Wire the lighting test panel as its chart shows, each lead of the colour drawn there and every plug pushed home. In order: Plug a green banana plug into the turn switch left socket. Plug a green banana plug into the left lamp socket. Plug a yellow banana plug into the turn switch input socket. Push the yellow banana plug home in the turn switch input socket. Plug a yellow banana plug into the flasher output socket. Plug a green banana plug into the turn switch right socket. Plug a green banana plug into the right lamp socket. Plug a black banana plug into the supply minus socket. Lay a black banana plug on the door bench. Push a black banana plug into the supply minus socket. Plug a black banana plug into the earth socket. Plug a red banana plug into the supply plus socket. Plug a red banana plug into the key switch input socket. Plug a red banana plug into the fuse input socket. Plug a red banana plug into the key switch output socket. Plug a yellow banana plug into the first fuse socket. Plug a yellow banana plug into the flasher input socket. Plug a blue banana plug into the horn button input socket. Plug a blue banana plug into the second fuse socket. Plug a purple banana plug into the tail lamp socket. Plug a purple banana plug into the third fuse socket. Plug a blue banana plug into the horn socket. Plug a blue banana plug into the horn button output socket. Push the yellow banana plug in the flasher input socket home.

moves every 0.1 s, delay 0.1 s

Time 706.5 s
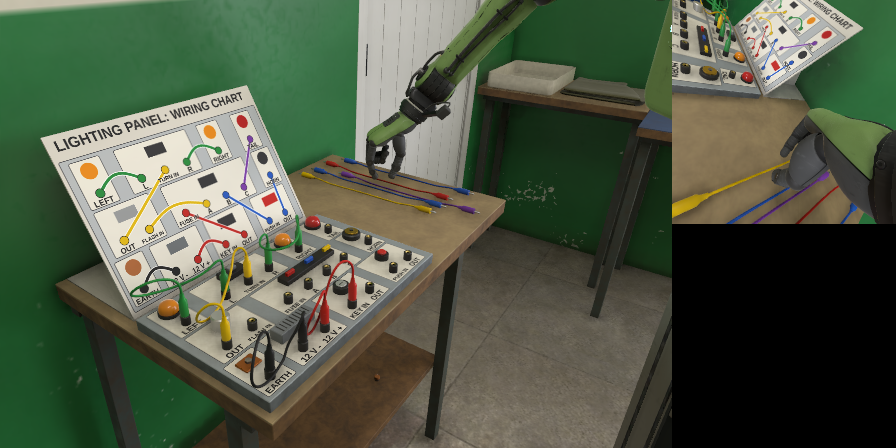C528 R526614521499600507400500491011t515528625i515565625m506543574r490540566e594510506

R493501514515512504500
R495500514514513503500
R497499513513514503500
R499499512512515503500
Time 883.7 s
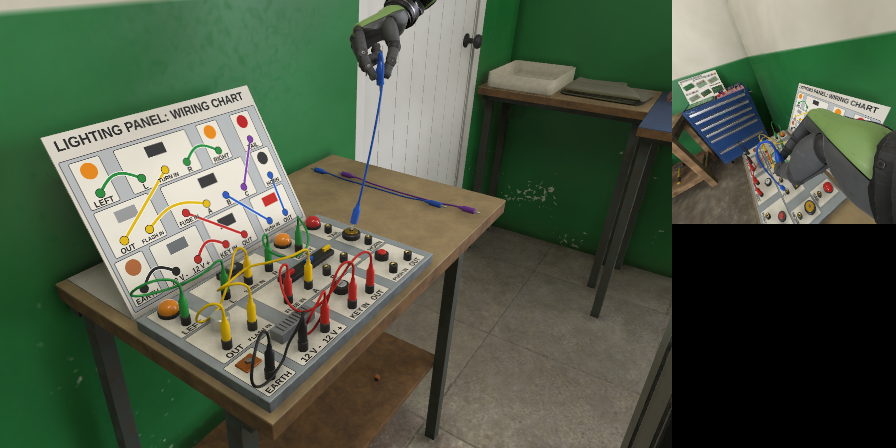C528 R519546470515568428401503483000t516538623i515560627m506545562r490543555e591468508

R519504507499492495500
R519504507500491497500
R519504506500491499500
R519504506500490500500
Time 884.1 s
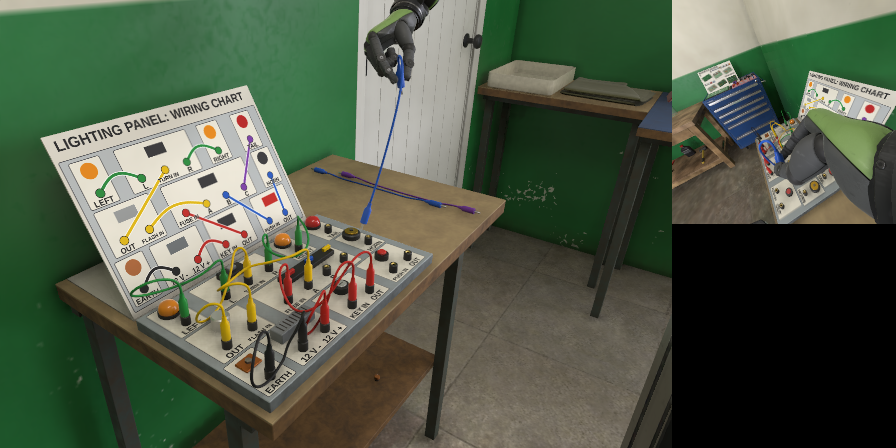C528 R528548473527566430405508471000t516538623i515560627m506545562r490543555e588467508

R519504507501489501500
R519503507501489502500
R519503506500489504500
R517502505500489504500
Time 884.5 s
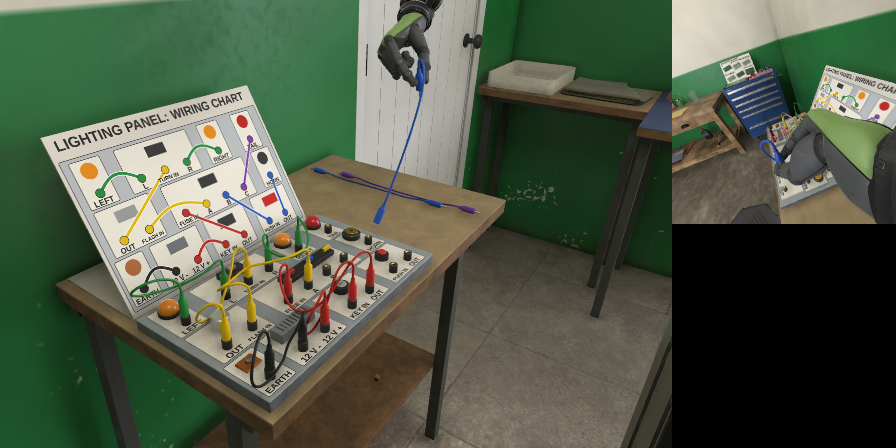C528 R537550476536567435410506457000t516538623i515560627m506545562r490543555e586466507

R513501505500490504500
R510500504499492503500
R508500503499494503500t500512496i503485495
R505500502500495502500
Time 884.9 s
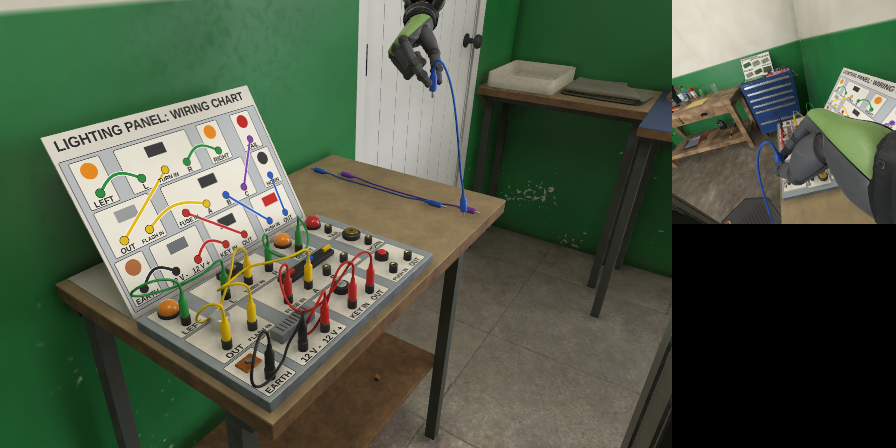C528 R543551478540569440416501446000t516538623i515560627m506545562r490543555e585466507

R503500501500497501500
hold
hold
hold
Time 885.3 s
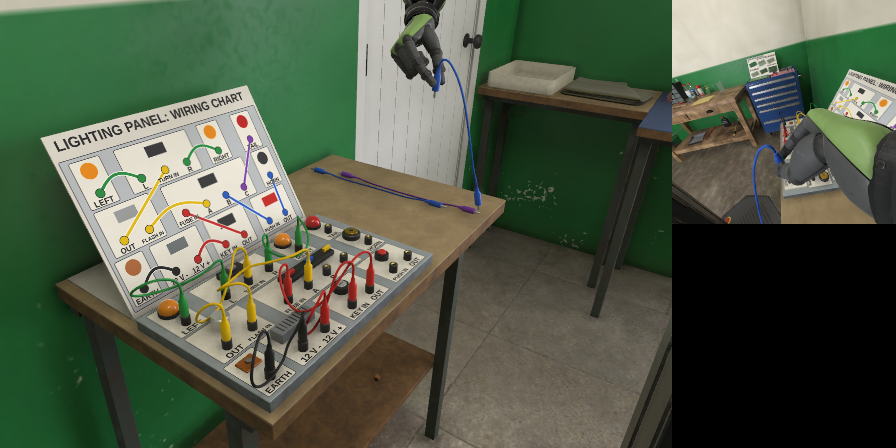C528 R544551479541570441418500443000t514538624i517560627m506545562r490543555e584466507

hold
hold
hold
Rt503513495i501486495
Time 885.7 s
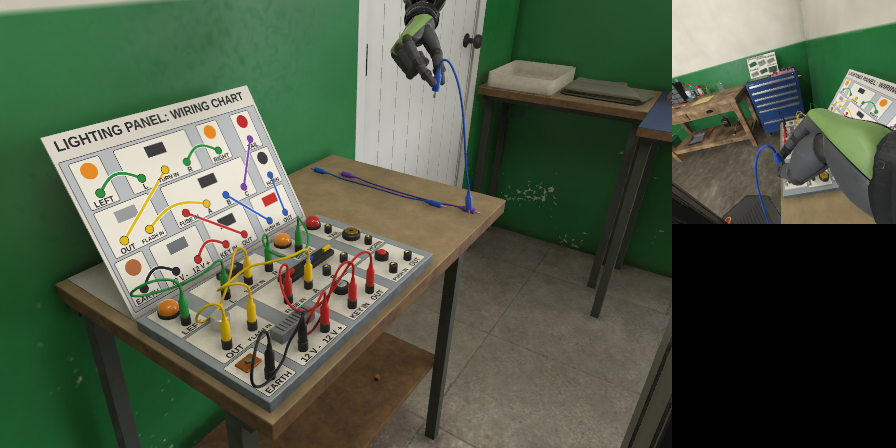C528 R544551479541570441418500443000t514538624i517560627m506545562r490543555e584466507

hold
hold
hold
hold
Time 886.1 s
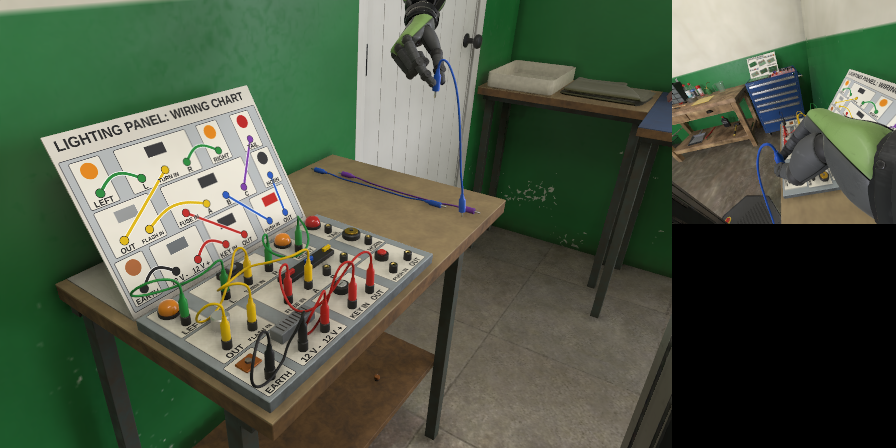C528 R544551479541570441418500443000t515538624i515560626m506545562r490543555e584466507

hold
hold
hold
hold
